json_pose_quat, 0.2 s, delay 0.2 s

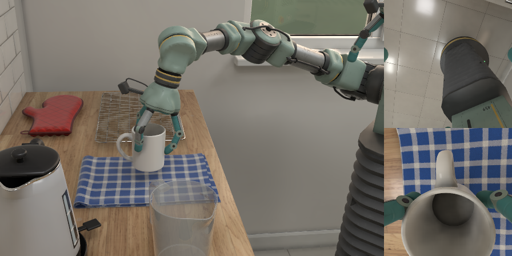R 663 -501 1013, 28 -13 -95, -95 -21 -25, 72, tips 0 -41 146, 38 22 146, -41 23 146. L 451 -45 1257, 0 0 -100, 0 -100 0, 142, tips 0 82 147, 71 -41 147, -71 -41 147. Camera 1346 144 1494, -72 -55 -42, -61 79 3
{"right": {"position": [0.663, -0.501, 1.013], "rotation": [0.041, -0.762, 0.629, -0.150], "gripper": 0.072, "thumb": [0.000, -0.041, 0.146], "index": [0.038, 0.022, 0.146], "middle": [-0.041, 0.023, 0.146]}, "left": {"position": [0.451, -0.045, 1.257], "rotation": [0.000, -1.000, -0.001, 0.001], "gripper": 0.142, "thumb": [0.000, 0.082, 0.147], "index": [0.071, -0.041, 0.147], "middle": [-0.071, -0.041, 0.147]}}

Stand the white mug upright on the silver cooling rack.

{"right": {"position": [0.664, -0.501, 1.021], "gripper": 0.057, "thumb": [0.000, -0.019, 0.139], "index": [0.006, 0.004, 0.134], "middle": [-0.008, 0.005, 0.135]}, "left": {"position": [0.452, -0.046, 1.257], "rotation": [0.000, -1.000, -0.001, 0.000]}}
